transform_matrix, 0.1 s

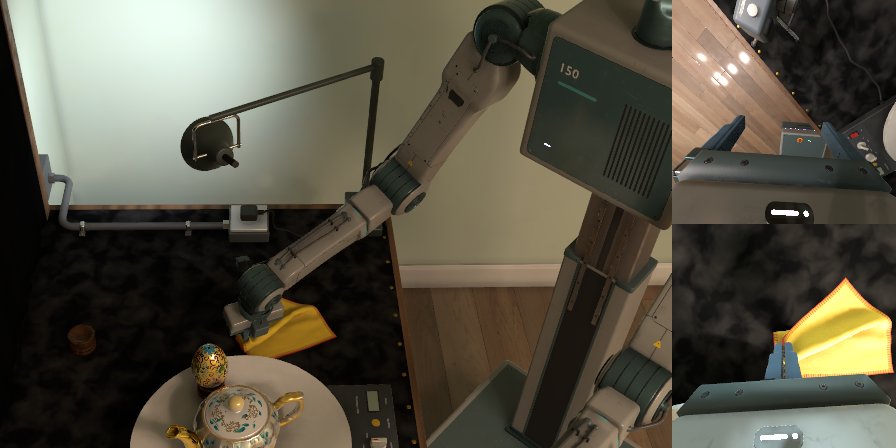R 495 -471 42, -11 -29 -95, -93 37 0, 2. L 725 240 236, 0 0 -100, 0 -100 0, 110. Camera 1374 432 1543, -57 -45 -69, -66 75 6
right matrix: -0.357 -0.927 -0.113 0.495 -0.882 0.374 -0.288 -0.471 0.309 -0.003 -0.951 0.042; gripper: 0.002
left matrix: 1.000 0.001 -0.002 0.725 0.001 -1.000 0.001 0.240 -0.002 -0.001 -1.000 0.236; gripper: 0.110

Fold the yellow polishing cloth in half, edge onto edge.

right matrix: -0.334 -0.926 -0.174 0.496 -0.803 0.376 -0.462 -0.469 0.493 -0.015 -0.870 0.045; gripper: 0.003
left matrix: 1.000 0.001 -0.001 0.724 0.001 -1.000 0.001 0.239 -0.001 -0.001 -1.000 0.236
